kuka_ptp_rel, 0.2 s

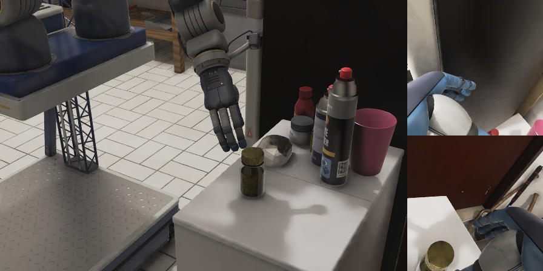R joints -14 41 -2 113 82 -32 -10, 750 -108 731, 31 11 -94, 49 -87 6, 76, tips 13 -5 104, 18 84 106, 3 84 105, -10 84 102. L joints -6 -9 0 134 104 -28 -9, 629 167 999, 75 -24 -62, -16 -97 19, 81, tips 13 10 103, 18 -89 104, 3 -89 105, -11 -90 102. Torso joints 380. Camera 1128 -778 1140, -49 73 -48, 84 55 -2

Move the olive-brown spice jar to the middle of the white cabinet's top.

R: PTP_REL {A1 -0.04, A2 0.79, A3 0.00, A4 -0.38, A5 -0.56, A6 -0.06, A7 0.74}
R: GRIP(75.6)
